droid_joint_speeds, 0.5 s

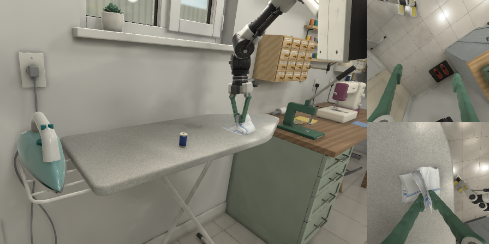R joints 15 121 -51 92 -32 37 48, 227 -770 936, -14 14 -98, -71 68 19, 2. L joints -5 137 38 110 -71 33 144, 508 401 1149, 0 0 -100, 0 100 0, 124. Torso joints 453. Camera 405 237 1222, 7 -95 -31, -99 -10 9

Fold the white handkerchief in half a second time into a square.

[0.00, 0.00, 0.00, 0.00, 0.00, 0.00, 0.00, 1.00, 0.00, 0.00, 0.00, 0.00, 0.00, 0.00, 0.00, 0.00, 0.000]
